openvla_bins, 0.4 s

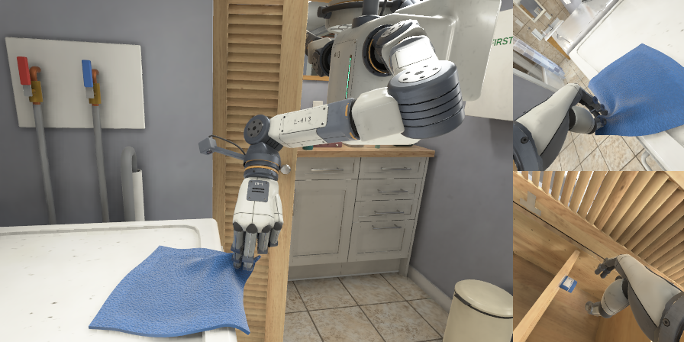R -147 -220 1108, -98 12 -13, 16 27 -95, 59, tips 15 10 124, 24 84 126, 6 83 125, -10 40 66, -22 39 59. L -21 149 530, -8 95 30, 5 -29 95, 0, tips 14 -37 125, 25 -50 126, 6 -53 126, -10 -43 56, -22 -42 51. Camera 1256, 4 -96 -26

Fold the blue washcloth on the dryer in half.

128 128 128 128 128 128 157 128 128 128 128 128 128 128 128 128 128 128 128 128 128 128 125 126 139 152 107 125 0 128 128 128 128 128 128 128 128 128 128 128 128 128 128 128
